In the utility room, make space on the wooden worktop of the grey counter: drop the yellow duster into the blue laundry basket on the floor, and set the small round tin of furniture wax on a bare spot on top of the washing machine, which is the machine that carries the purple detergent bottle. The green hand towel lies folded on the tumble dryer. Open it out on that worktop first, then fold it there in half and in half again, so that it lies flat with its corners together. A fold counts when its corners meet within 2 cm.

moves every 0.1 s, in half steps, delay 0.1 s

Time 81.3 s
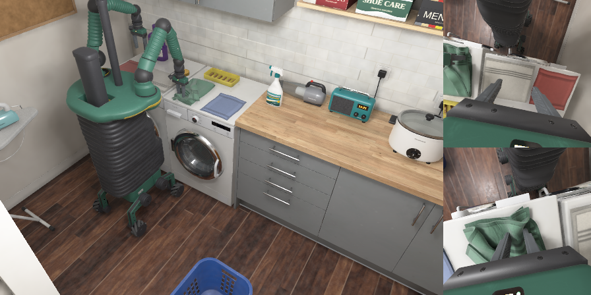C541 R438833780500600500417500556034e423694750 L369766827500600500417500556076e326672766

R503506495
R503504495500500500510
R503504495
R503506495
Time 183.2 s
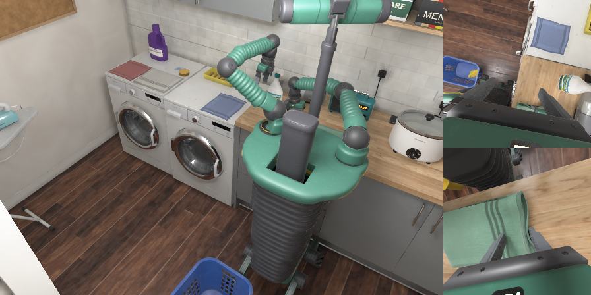C541 R620811669515598490417518553060e659723618 L560743664485598510555500583110e513684605

R503430511504500505537
R528420503506500509500e541458490
R545412500507500511500e563452482
R555406499507502511500e564448476 L503496495500500500500
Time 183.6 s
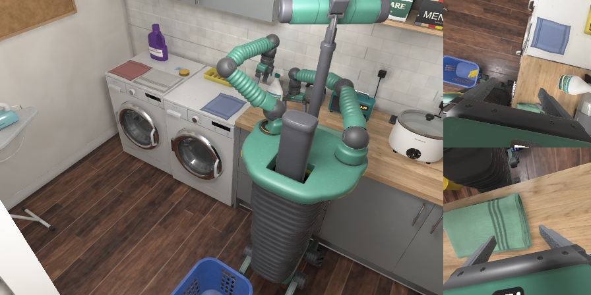C541 R619797672512599493417514554110e660716617 L559743664485598510555500583110e513684605

R553408498505502510500e556452471
R550408498505502510500e549456469
R546412498505502510500e542460470
R532442498503500507500e526478481
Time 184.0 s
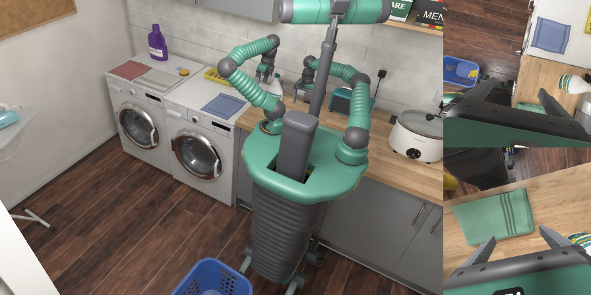C541 R630778673503600498416504555110e674705610 L560743664485598509555500583110e513684605

R512478496
R502496497500500500500
hold
hold
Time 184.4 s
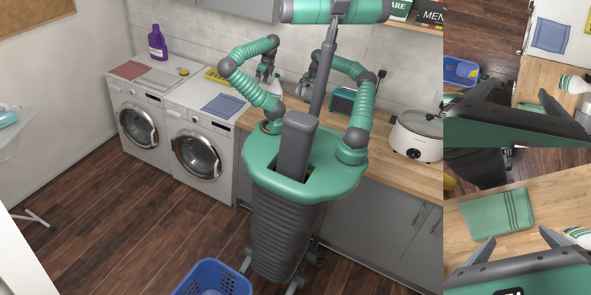C541 R634771673500600500416500555110e678702607 L560743664485598509555500583110e513684605

hold
hold
hold
hold
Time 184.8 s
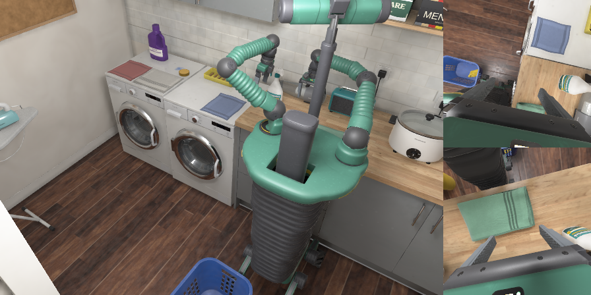C541 R634771673500600500416500555110e678702607 L560743664485598509555500583110e513684605

hold
hold
hold
hold
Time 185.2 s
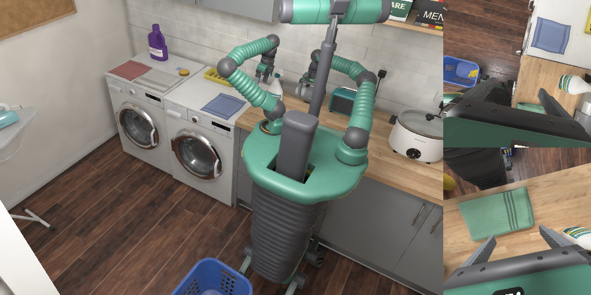C541 R634771673500600500416500555110e678702607 L560743664485598509555500583110e513684605

done
